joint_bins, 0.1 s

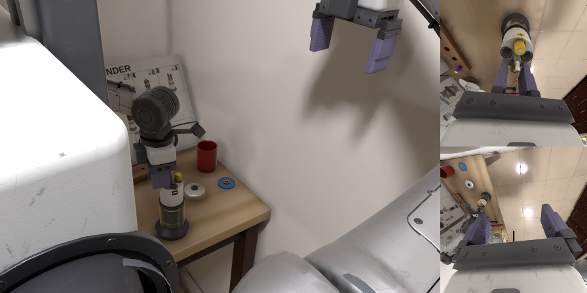R joints 98 6 -70 77 -87 112 -107, 527 39 508, 0 0 -100, 0 -100 0, 94. L joints 40 69 -64 131 64 -85 46, 343 312 168, 0 0 -100, -24 -97 0, 23. Torso joints 579. Base. Camera 29 -279 692, 53 65 -55, 79 -61 5

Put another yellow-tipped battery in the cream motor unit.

128 128 128 128 128 128 128 255 134 131 128 131 134 127 129 62 128 128 128 128
